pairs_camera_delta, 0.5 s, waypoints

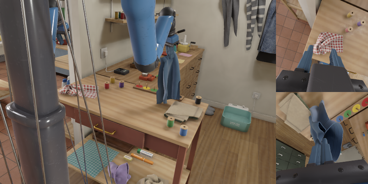R 178 -198 1147, 16 78 60, -60 -40 69, 4. L -427 -291 1234, 7 66 75, 95 18 -25, 44. Base. Camera 1419, 7 -91 -42

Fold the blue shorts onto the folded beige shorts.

R: position x=+59 y=+15 z=-31 rotation rx=-8.7 ry=-7.9 rz=-13.2 grip=-4 | L: position x=+0 y=+0 z=+0 | base forward=+0 left=+0 turn_left=+0.0
